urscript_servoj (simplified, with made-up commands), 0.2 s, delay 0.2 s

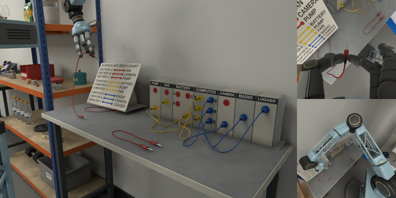R joints 41 61 69 113 104 -83 46, 639 -19 348, -6 -38 -92, -95 -27 17, 6, tips 0 -17 158, 30 95 176, 0 12 161, -30 94 176. Torso joints 791. Base. Camera -469 -713 412, 92 31 -24, 32 -95 -1
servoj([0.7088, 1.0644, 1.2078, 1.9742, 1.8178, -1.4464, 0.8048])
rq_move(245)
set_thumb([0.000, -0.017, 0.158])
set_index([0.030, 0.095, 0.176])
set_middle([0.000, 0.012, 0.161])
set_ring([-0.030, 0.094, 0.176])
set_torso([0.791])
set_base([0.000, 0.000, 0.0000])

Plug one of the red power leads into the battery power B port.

servoj([0.9008, 1.0022, 1.2502, 2.0062, 1.8229, -1.4352, 0.6522])
rq_move(255)
set_thumb([0.000, 0.003, 0.144])
set_index([0.030, 0.094, 0.176])
set_middle([0.000, -0.020, 0.135])
set_base([0.000, 0.000, 0.0002])
